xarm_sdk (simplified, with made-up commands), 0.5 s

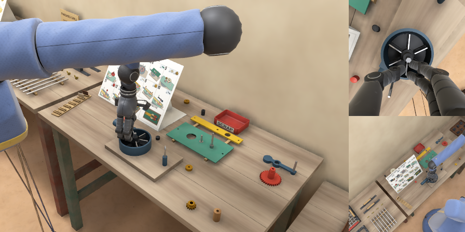R 517 -168 71, -7 0 -100, -81 -59 6, 4, tips 0 -14 177, 15 14 178, -15 10 178. Base. Camera -59 -1086 889, 55 62 -56, 76 -65 4
arm.set_servo_cartesian([517.0, -167.7, 71.0, 176.8, 2.2, -54.2])
arm.set_gripper_position(22)
arm.move_thumb(0.0, -14.4, 177.2)
arm.move_index(15.2, 13.8, 178.4)
arm.move_middle(-15.2, 10.3, 177.6)
base.move(0.0, 0.0, 0.0)

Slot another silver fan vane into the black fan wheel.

arm.set_servo_cartesian([516.0, -167.5, 100.8, 176.8, 2.3, -54.2])
arm.set_gripper_position(54)
arm.move_thumb(0.0, -15.4, 177.2)
arm.move_index(15.2, 15.0, 178.3)
arm.move_middle(-15.2, 18.3, 179.2)
